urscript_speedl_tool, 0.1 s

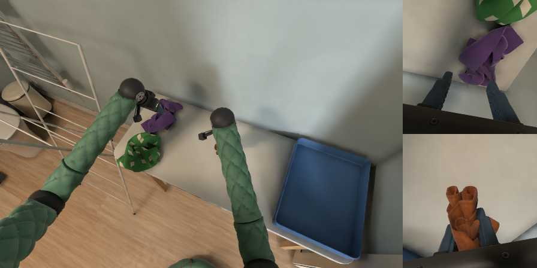R 33 831 405, 5 100 2, -47 1 88, 23. L -269 761 560, 12 95 27, -90 -1 43, 55. Base. Camera 953, -7 87 49, 100 8 0

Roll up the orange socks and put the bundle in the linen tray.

speedl(in_tool([-0.165, -0.136, -0.035, 0.04, -0.09, 0.36]), a=5) # right
rq_move(212) # right
speedl(in_tool([0.000, 0.000, 0.000, 0.00, 0.00, 0.00]), a=5) # left
rq_move(127) # left
set_base([0.000, 0.000, 0.00])
